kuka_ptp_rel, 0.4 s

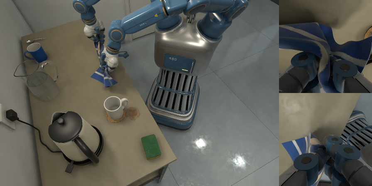R joints -21 49 -91 114 45 59 124, 295 -446 952, -9 6 -99, -87 48 11, 0, tips 0 -3 115, 20 6 118, -20 5 118. L joints -36 71 20 67 -47 43 -59, 467 -316 933, 25 -30 -92, 69 72 -5, 0, tips 0 3 115, 20 -5 118, -21 -2 117. Torso joints 166. Camera 951 52 1584, -51 -22 -83, -33 94 -4

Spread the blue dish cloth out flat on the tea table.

R: PTP_REL {A1 4.58, A2 -0.94, A3 -0.73, A4 -14.54, A5 -2.36, A6 8.49, A7 4.62}
R: SET_index({index_x 0.0, index_y 1.0, index_z 1.3})
R: SET_middle({middle_x -0.2, middle_y 0.6, middle_z 1.3})
L: PTP_REL {A1 -1.67, A2 2.34, A3 -0.93, A4 -5.03, A5 -1.16, A6 -3.72, A7 2.02}
